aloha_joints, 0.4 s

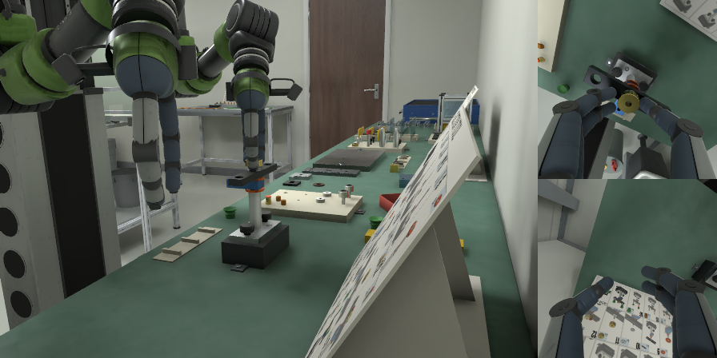R joints 11 -5 121 -29 -87 -137, 442 -348 212, 0 0 -100, -50 87 0, 38, tips 0 -28 145, 12 27 147, -12 27 147. L joints -32 -5 115 21 -80 147, 391 -16 176, -3 5 -100, 38 -92 -6, 31, tips 0 25 145, 12 -23 146, -12 -23 146. Torso joints 816. Base. Camera 711 -693 313, -39 89 -23, 92 39 -3
[-0.561, -0.081, 2.003, 0.368, -1.390, 2.560, 0.24, 0.000, 0.025, 0.145, 0.012, -0.023, 0.146, -0.012, -0.023, 0.146, 0.200, -0.083, 2.106, -0.502, -1.520, -2.398, 0.30, 0.000, -0.028, 0.145, 0.012, 0.027, 0.147, -0.012, 0.027, 0.147, 0.816, 0.000, 0.000, 0.000]

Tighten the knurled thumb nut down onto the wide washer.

[-0.601, -0.108, 2.030, 0.213, -1.293, 2.808, 0.12, 0.000, 0.013, 0.142, 0.012, -0.013, 0.144, -0.012, -0.014, 0.144, 0.200, -0.083, 2.105, -0.502, -1.520, -2.398, 0.30, 0.000, -0.028, 0.146, 0.012, 0.027, 0.146, -0.012, 0.027, 0.147, 0.816, 0.000, 0.000, 0.000]
